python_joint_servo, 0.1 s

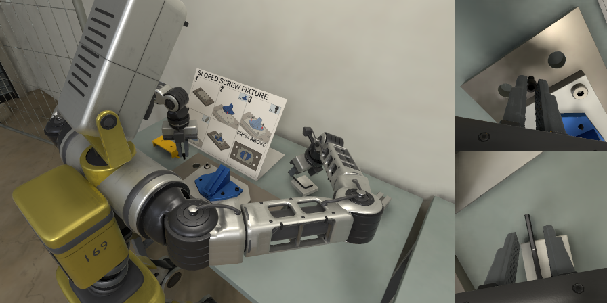R joints 84 42 -96 78 -73 55 -40, 562 -155 54, 18 47 -87, 93 -36 0, 30. L joints 101 51 -104 127 92 -82 119, 343 170 97, 0 0 -100, 70 -71 0, 11. Torso joints 379. Base. Camera -119 -455 713, 58 52 -63, 66 -75 -1
right.servo_j([1.474, 0.725, -1.679, 1.355, -1.274, 0.960, -0.694])
right.gripper.move(0.030)
left.servo_j([1.766, 0.883, -1.816, 2.213, 1.613, -1.425, 2.085])
left.gripper.move(0.011)
torso.move(0.379)
base.move(0.000, 0.000, 0.000)

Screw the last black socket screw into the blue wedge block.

right.servo_j([1.470, 0.724, -1.679, 1.353, -1.274, 0.956, -0.696])
left.servo_j([1.763, 0.693, -1.792, 2.202, 1.634, -1.409, 2.479])
left.gripper.move(0.000)
torso.move(0.381)
